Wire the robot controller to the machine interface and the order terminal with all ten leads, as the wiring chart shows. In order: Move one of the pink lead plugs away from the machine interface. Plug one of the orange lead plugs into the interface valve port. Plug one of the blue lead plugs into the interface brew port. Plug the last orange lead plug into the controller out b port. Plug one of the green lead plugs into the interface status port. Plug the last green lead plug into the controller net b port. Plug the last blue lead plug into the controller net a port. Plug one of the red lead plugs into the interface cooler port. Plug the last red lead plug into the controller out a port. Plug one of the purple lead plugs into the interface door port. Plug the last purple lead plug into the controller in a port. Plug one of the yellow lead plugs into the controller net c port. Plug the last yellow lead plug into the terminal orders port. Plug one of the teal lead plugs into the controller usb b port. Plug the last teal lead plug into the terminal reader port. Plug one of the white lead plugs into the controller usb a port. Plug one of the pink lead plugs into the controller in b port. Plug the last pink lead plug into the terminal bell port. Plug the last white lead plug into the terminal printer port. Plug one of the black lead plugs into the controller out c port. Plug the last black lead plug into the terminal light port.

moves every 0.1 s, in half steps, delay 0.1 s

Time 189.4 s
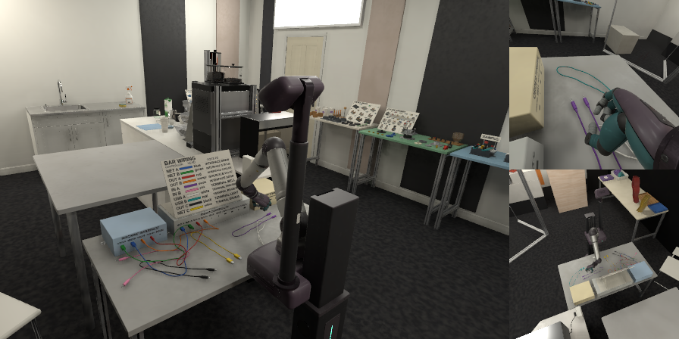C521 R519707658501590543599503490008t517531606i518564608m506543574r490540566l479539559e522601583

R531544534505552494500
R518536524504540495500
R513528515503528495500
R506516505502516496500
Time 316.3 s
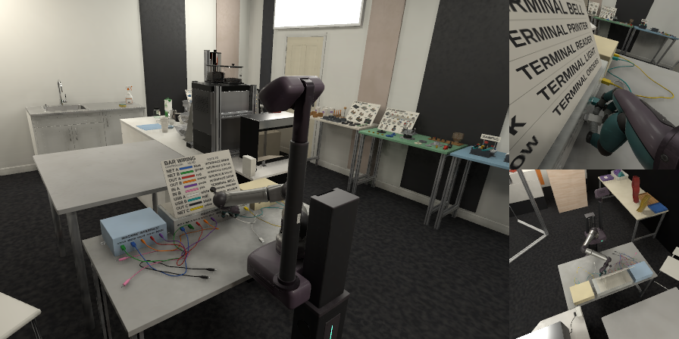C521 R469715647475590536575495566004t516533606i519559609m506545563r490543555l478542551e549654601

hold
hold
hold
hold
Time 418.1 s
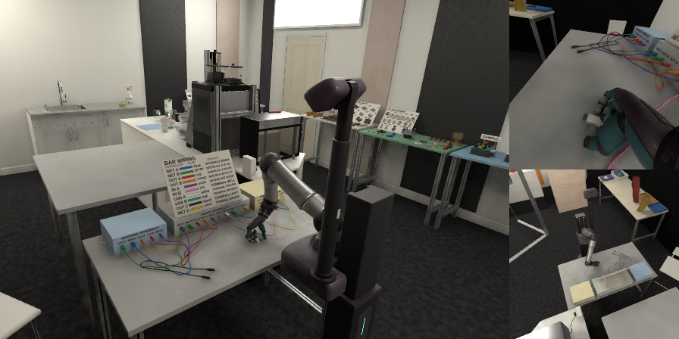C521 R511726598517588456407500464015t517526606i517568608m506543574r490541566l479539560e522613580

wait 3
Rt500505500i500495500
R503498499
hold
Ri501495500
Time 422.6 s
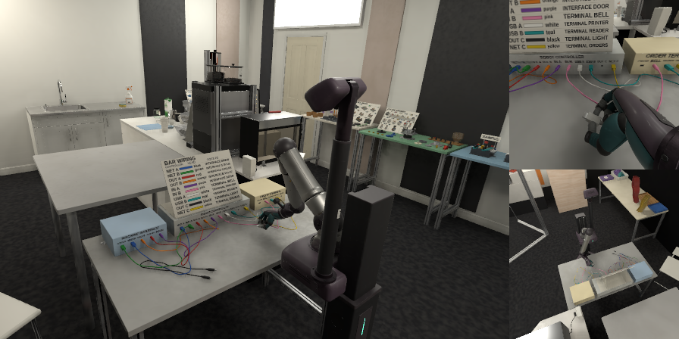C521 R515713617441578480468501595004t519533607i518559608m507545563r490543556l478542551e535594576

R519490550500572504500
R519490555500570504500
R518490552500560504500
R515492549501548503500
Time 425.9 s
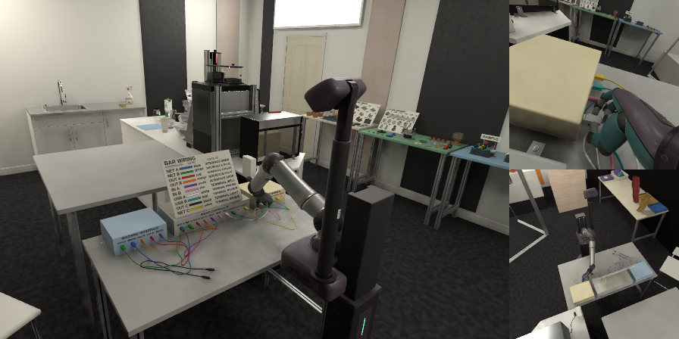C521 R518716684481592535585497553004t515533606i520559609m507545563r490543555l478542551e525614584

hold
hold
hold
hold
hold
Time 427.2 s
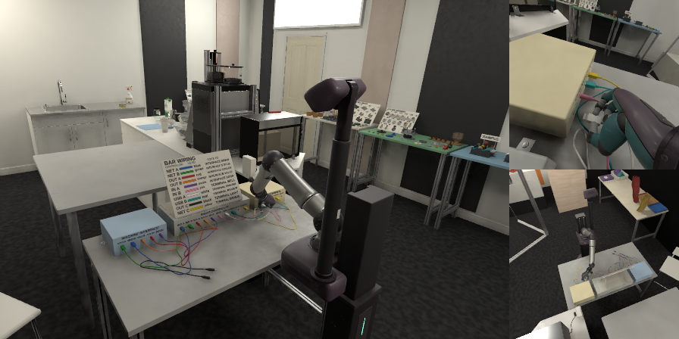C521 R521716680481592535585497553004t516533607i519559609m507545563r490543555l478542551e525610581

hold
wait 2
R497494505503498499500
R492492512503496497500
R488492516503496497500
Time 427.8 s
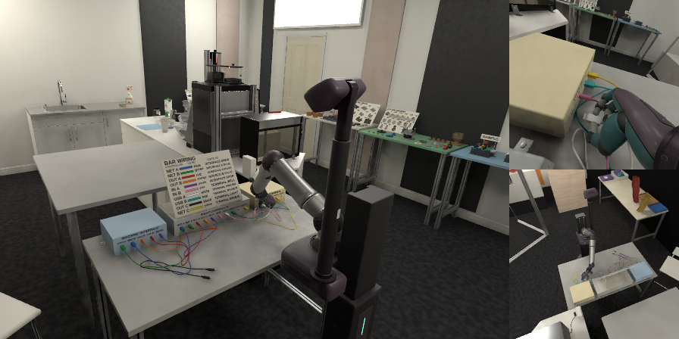C521 R521715680481592535584497553004t516533607i519559609m507545563r490543555l478542551e524611581

R490496517503498497500
R491498515
R491500514
R490498511
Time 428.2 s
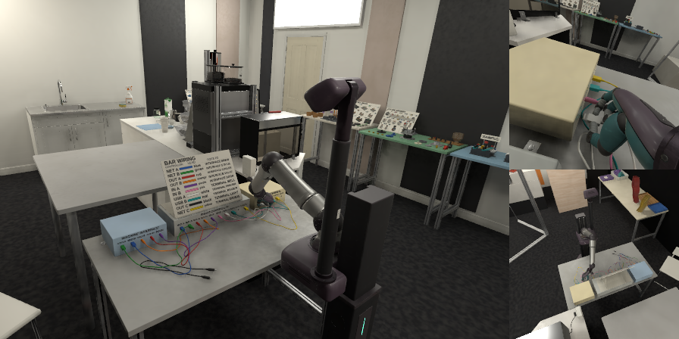C521 R519715684482591536584494555004t516533607i519559609m507545563r490543555l478542551e524613583

R491498509
hold
hold
hold
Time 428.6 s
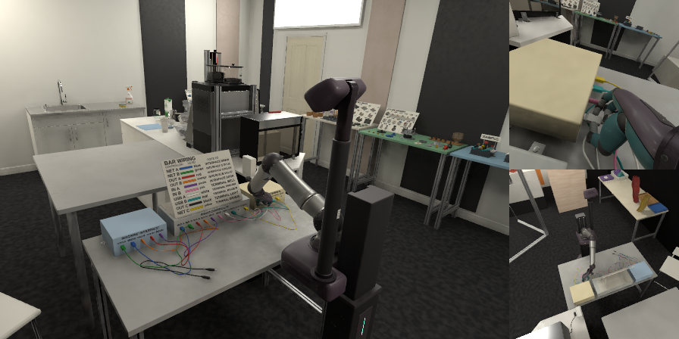C521 R518715685482591536584494554004t516533607i519559609m507545563r490543555l478542551e525614583

Rt505524484i505476482
Rt505525483i505475481
hold
R499498502
R497498503500504500500e494508499
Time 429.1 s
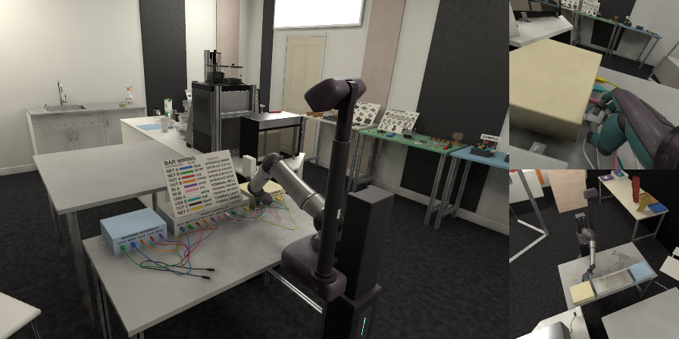C521 R517715685482591536584494554004t516533607i519559610m507545563r490543555l478542551e525614583

R491496505500508500500
R489496506500512500500
R488496508502512501500
R487494509
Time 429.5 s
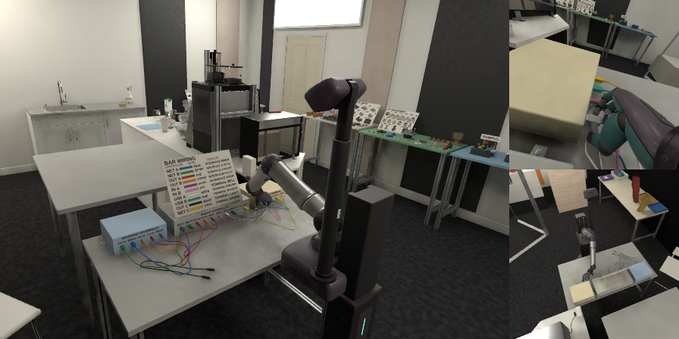C521 R517715685485592537587494549003t515534607i518559610m507545563r490543555l478542551e523616584

R488494512
R488494512501500503500
Ri506474479
hold
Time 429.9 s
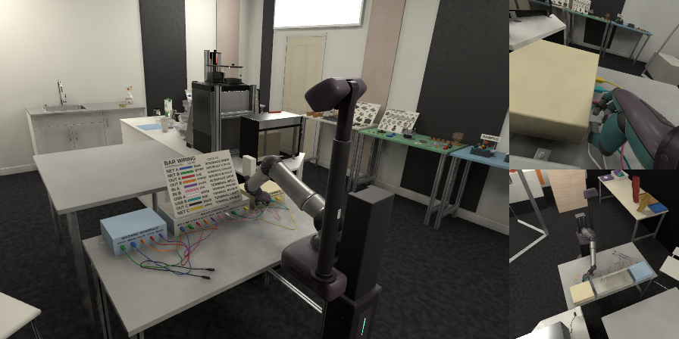C521 R516715687485591538588495547003t514534606i518559610m507545563r490543555l478542551e524617585

hold
R502490490t506523485i505476482m500500501r500500501l500500501
R514480475500500500500t505513493i503487490m500499505r500500503l501498502
R520456456500504500500t504500499i500500496m500499506r500498508l501498505
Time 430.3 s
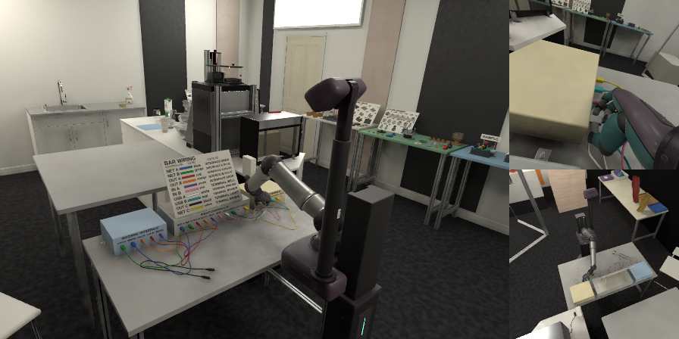C521 R516714686485591538588495547003t516534607i519559610m507544564r490543557l478541551e524615584

R523430436500512500500t501495499i498506497m500498508r500498505l501498507
R511420406502526501500t500494500i496507498m499500506r500499503l500499506
R490436383500540500500i498506501m499500505r500500502
R468462369499550502500t500498500e483460441
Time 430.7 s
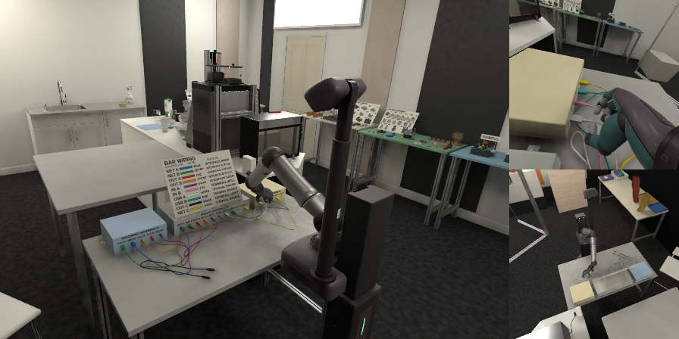C521 R519702671490591540593495535010t517529607i517566607m506543573r490541562l478539558e523602573

R453478364499554502500r500500502l501500501e483476455
R445490362500554500500i500499500r500500502e486488469
R439496360500554500500e487496481
R438500359502556501500e490504493
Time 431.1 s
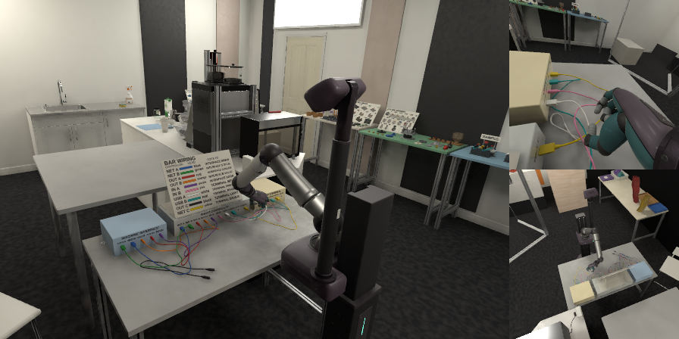C521 R510699647502591542600496503011t517529606i517566608m506543574r490541565l479539559e521598566

R434502361502556501500r500499501e490514502
R433502363500556500500e494522517
R432502367500554500500e493528521
R433504368500554500500e490532522
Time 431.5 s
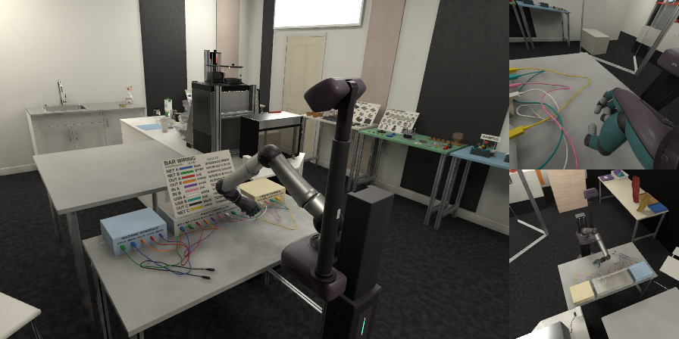C521 R499700622516590540595497470011t517529606i517565608m506543574r490540566l479539559e520601567

R434506370502554501500e483536514
R432506371502554501500e480542515
R428504374500554500500e483550523
R428504374500554500500e489558534
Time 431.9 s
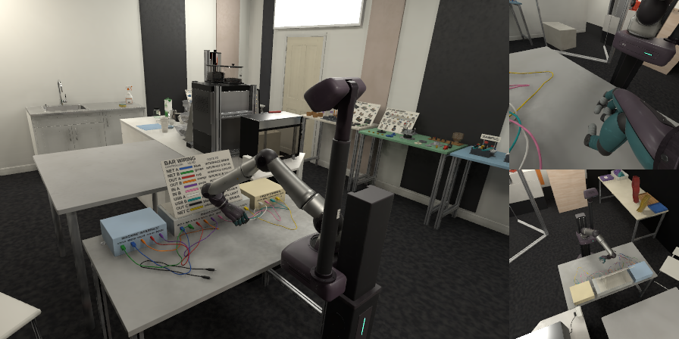C521 R487700599528590534581498441011t517529606i517565608m506543574r490540566l479539559e516607570

R433504374500554500500e494562541
R435508373500556500500e496568542
R437510374502556501500e496574542
R437512374500558500500e494580537
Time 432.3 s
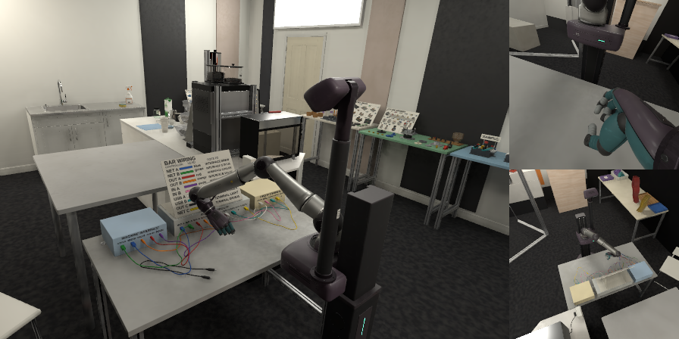C521 R475702576538589524557498418011t517529606i517565608m506543574r490540566l479539559e515618577

R434514375500558500500e492586532
R434518372500560500500e488592525
R432524371500560500500e487596518
R434528375500562500500e490590513
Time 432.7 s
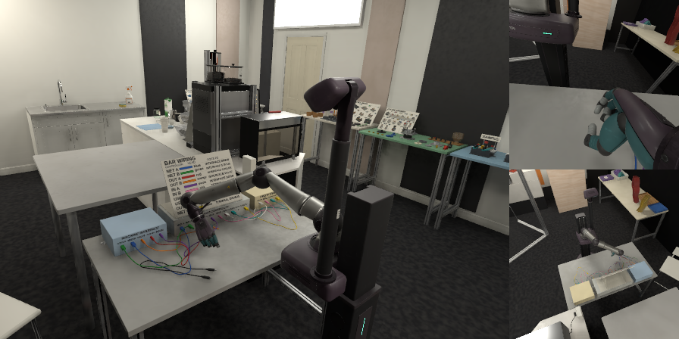C521 R463705553545589511525499403011t517529606i517565608m506543574r490540566l479539559e513634581

R438530381500562500500e491586509
R448532392501560498500e500576509
R459536408500554500500e504564511
R469536435500544500500
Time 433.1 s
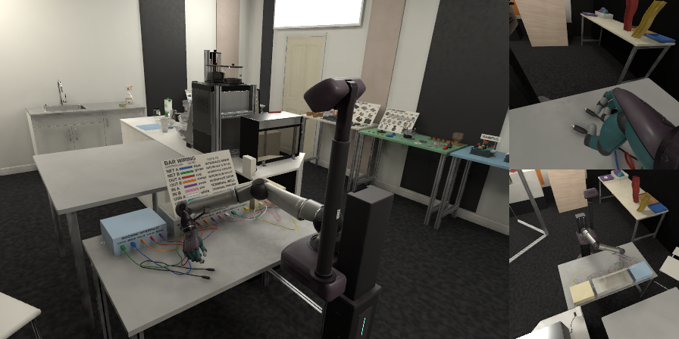C521 R454711533547588495490500401011t517529606i517565608m506543574r490540566l479539559e512647582

R477532459499532502500
R488524479499520502500
hold
hold
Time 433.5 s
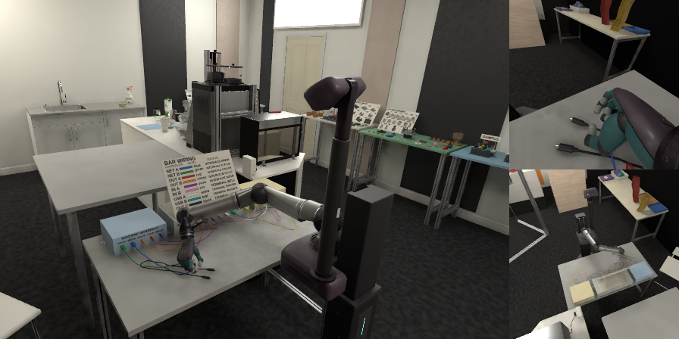C521 R450716527545588488475500403011t517529606i517565608m506543574r490540566l479539559e513650583

hold
hold
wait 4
R514502498
R528508497500498500500
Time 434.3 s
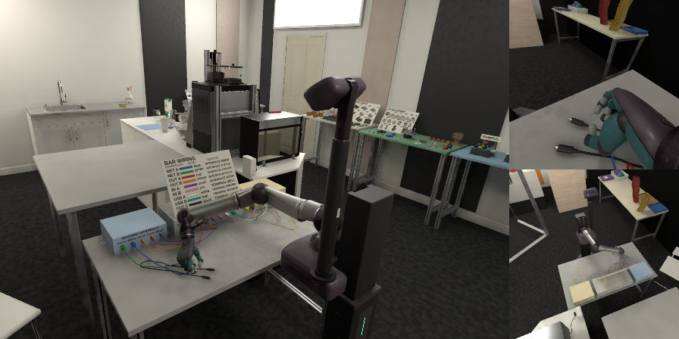C521 R451716527545588488475500403011t517529606i517565608m506543574r490540566l479539559e514650584

R543518493
R550526492500498500500
R540538494500498500500
R524544500
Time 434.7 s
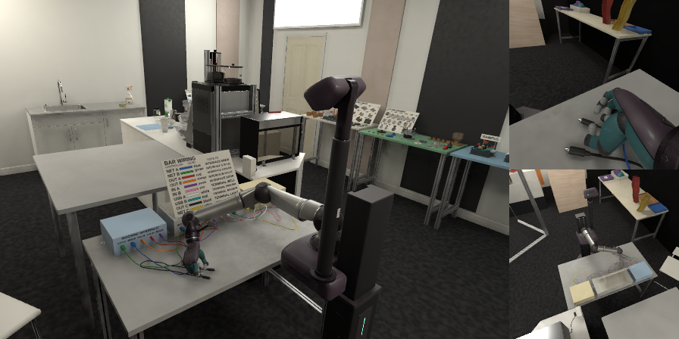C521 R458720526545588489476500403011t517529606i517565608m506543574r490540566l479539559e518651588

R509538500
R503526499
R503514499
hold
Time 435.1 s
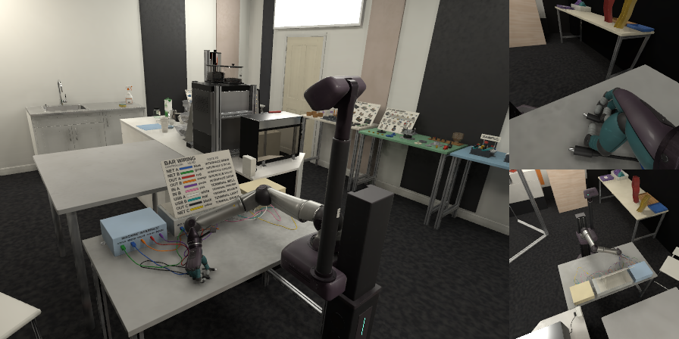C521 R459726526545588489476500403010t518529606i518565607m506543574r490540566l479539559e517654587

hold
R502502501t500505501i501496501
R502500501
Ri500495500
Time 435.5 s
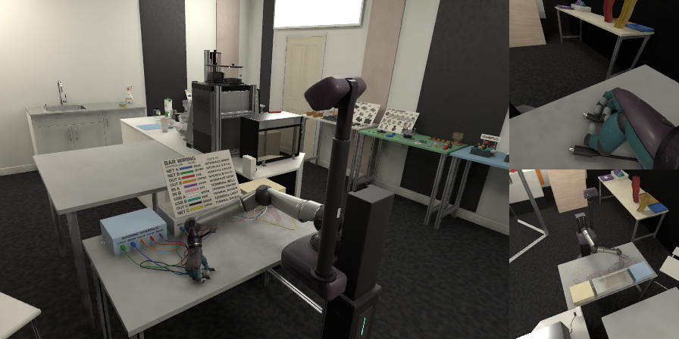C521 R459726526545588489476500403006t518532606i518563608m506543574r490540566l479539559e517654587

R503500499i500495500
Ri500495500
Rt499497500i500495500
Rt499498500i500499500
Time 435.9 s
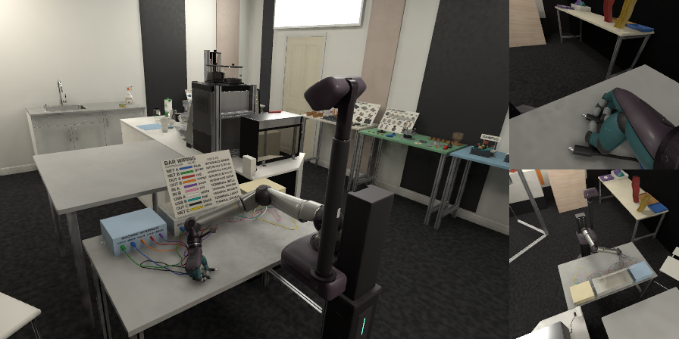C521 R459726526545588489476500403002t518533607i518558608m506543574r490540566l479539559e517654587

Rt500505497i501495497m500501499r500500499l500500499
Rt501512495i502490494m500500497r500500497l500500498
Rt502516492i503486491l501500497
Rt501512494i502489493m500500497r500500497
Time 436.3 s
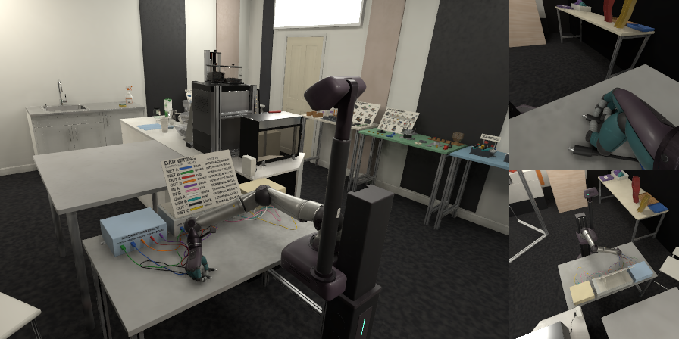C521 R459726526545588489476500403000t518535605i519556607m506543571r490540563l479539558e517654587

Rt501508496i502492496m500500497r500500497l501501497
R503494499t500506497i500494497m500500497
R503490499t500508496i497492496m501500497r500500497l500500498
R502482501t501506497i499494497m501500497r500501497l500500498
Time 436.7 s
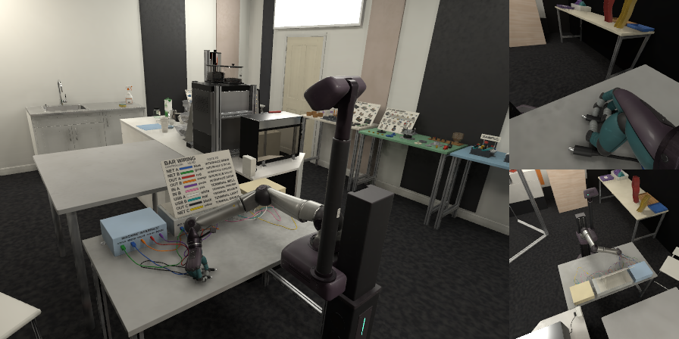C521 R459725526545588489476500403000t518535606i519556607m506543568r490540560l479540555e517654587

R500476500m500500497l500500498
R503472499m500500497r500501497l500501498
R503470497m500501498
R503474497
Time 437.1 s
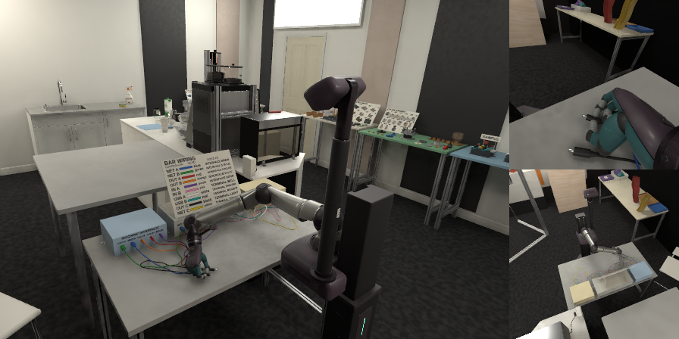C521 R459721525545588489476500403000t518535606i519556607m507543564r490541557l479540552e518651588

R501478498m500501499r499501499l500501499
hold
hold
Rm500501499r500502499l500501499
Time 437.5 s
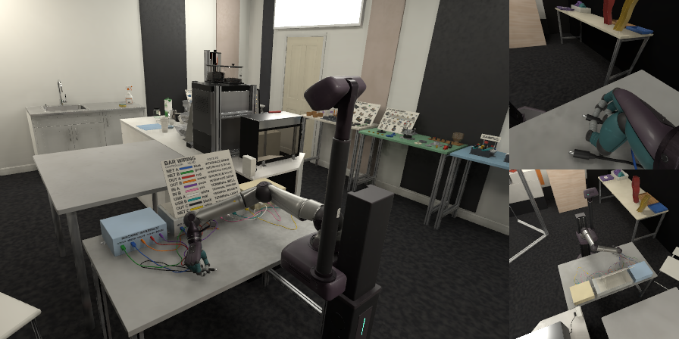C521 R458718525545588489476500403001t518535606i519556607m507545563r490543556l478542551e518650588

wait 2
R503496499500492500500
R500492500499482497500
R501488498499470497500
R501486498499462497500
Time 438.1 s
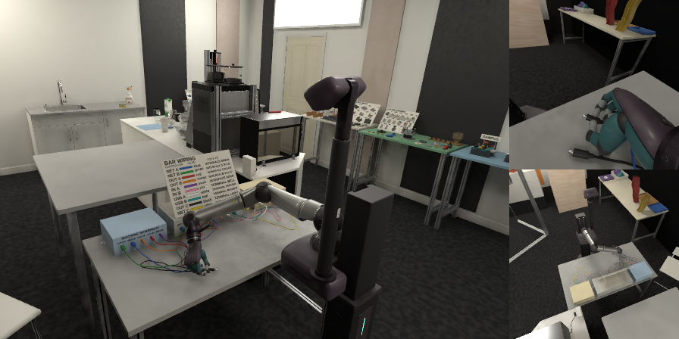C521 R458718525547588492483500402001t518535606i519556607m507545562r490543556l478542550e515650585

R502484496502454496500
R497482497502448496500
R497480497501444494500t500507497i501493497
R496480498501442494500t501509496i502492496
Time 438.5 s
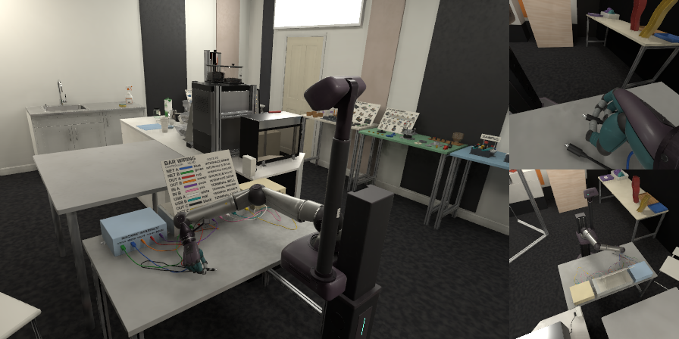C521 R458715526549587506511500401001t518535606i519556607m507545562r490543556l478542550e506650574

R500478500503442495500t501510495i502490494
R501478498503444495500t501512494i502489493
R501478498504446495500t501513493i502487492
R500482496505448494500t502515492i503486491
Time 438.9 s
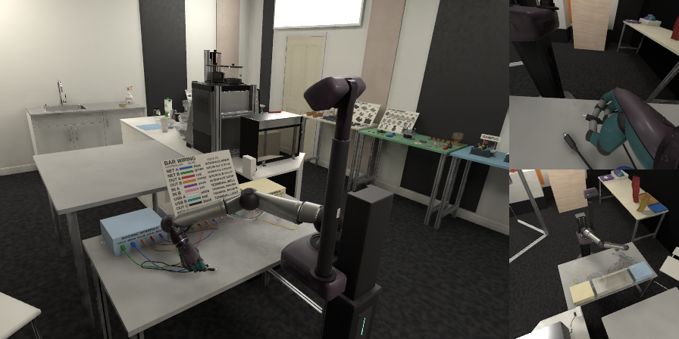C521 R457712526547585523545499411001t518535606i520556608m507545562r490543556l478542550e499649562

R500482496505450494500t501513493i501487492
R500484496504452495500t501511494i502489493e466410378
R500482496504454495500t501509496i502491495e473404362
R496478498505454498500t500506497i498493496e484418358
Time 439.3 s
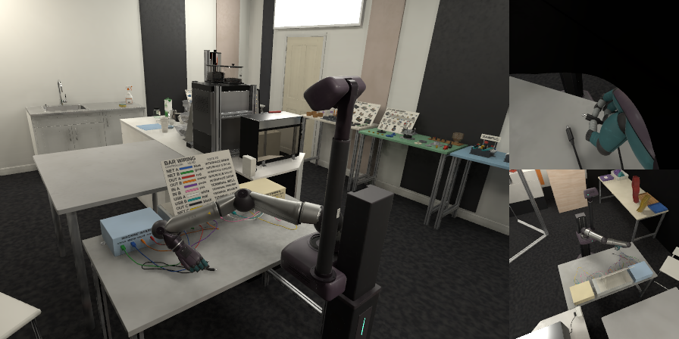C521 R457709526541583539570499428001t518535606i524555608m507545562r490543556l478542550e493637544

R496474500505454498500i496494496e492444375
R498476504505452498500e497462397
R500476504509450495500t501506497i501494496e504472416
R499474502511446496500e507474442
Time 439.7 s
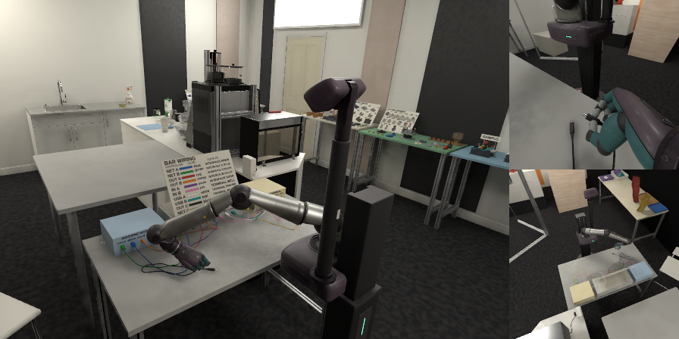C521 R455705527528581551588500452001t518535606i519556608m507545562r490543556l478542550e493628524

R498474499511444496500
R500476500511444496500t501508496i502492495
R502474501512444499500t501510495i502491494
R502474501513444500500i502490494
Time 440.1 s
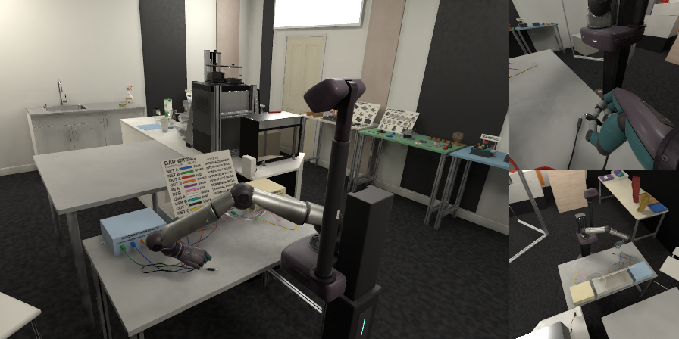C521 R454701527511577563599500484001t519535606i519556608m507545562r490543556l478542550e495621517

R502470501513444501500
R500470500513444501500t501511494i502489493e528444458
R499468502514446502500t501513493i503488492e535442459
R499468502514446502500t501515492i502486491
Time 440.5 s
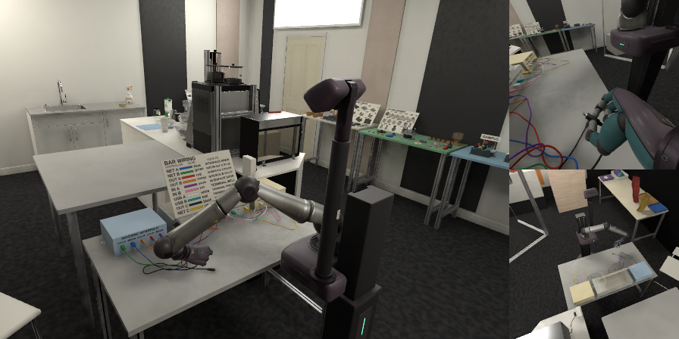C521 R452696528487572569598500519001t519535606i521556608m507545562r490543556l478542550e501611510

R498466504515446505500i501486490
R497464505515446507500
R497462505515446509500
R499460506515446511500
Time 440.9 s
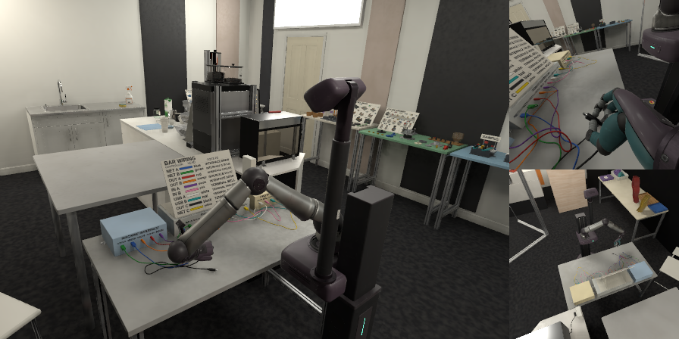C521 R450690529461564566586500550000t519535606i520556608m507545562r490543556l478542550e508600507

R497458507516446514500
R496456509516448514500t501513493i502488492
R496456509517448517500t501514492i502486491
R495454511515450520500
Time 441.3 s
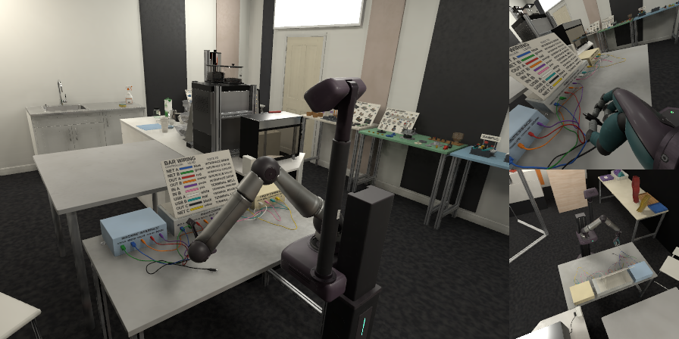C521 R448682530436554555565500576000t518535606i519556608m507545562r490543556l478542550e517590506

R492452512514450522500i503487491
R490440513513450524500t501511494i502489493
R488430512512452527500t501510494i502490493
R490412513509452528500t501508496i501491494
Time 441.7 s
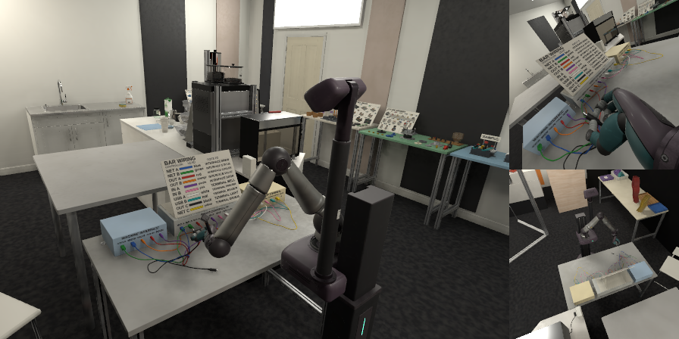C521 R445672531415540535538500592000t518535606i521556608m507545562r490543556l478542550e526581508

R492396512508452530500t501510495i500489493e575446524
R492376516505456531500t501512494i501488492e589442532
R488358516505458533500t502513493e595444537
R486348516503464532500t501509495i502491494
